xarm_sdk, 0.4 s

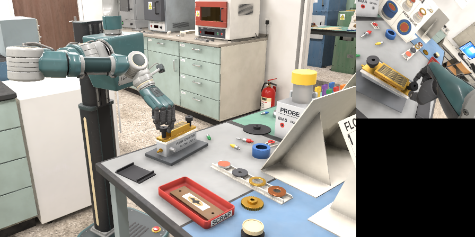R 439 -198 112, 0 0 -100, 99 -11 0, 18, tips 14 24 125, 16 68 126, 7 45 69, -10 41 63, -21 40 56. Base. Camera 1084 -1032 524, -54 77 -34, 82 57 -2
arm.set_servo_cartesian([439.1, -197.6, 112.0, 180.0, -0.1, 83.8])
arm.set_gripper_position(156)
arm.move_thumb(14.2, 23.6, 124.7)
arm.move_index(15.6, 67.5, 125.8)
arm.move_middle(6.6, 44.7, 69.5)
arm.move_ring(-10.0, 41.1, 62.5)
arm.move_little(-21.4, 40.5, 56.0)
base.move(0.0, 0.0, 0.0)

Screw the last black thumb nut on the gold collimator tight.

arm.set_servo_cartesian([439.3, -198.0, 111.8, 180.0, -0.1, 83.8])
arm.set_gripper_position(55)
arm.move_thumb(-2.5, 32.2, 124.9)
arm.move_index(32.2, 59.3, 125.9)
arm.move_middle(6.6, 44.7, 68.6)
arm.move_ring(-10.1, 41.0, 62.7)
arm.move_little(-21.0, 40.5, 56.0)
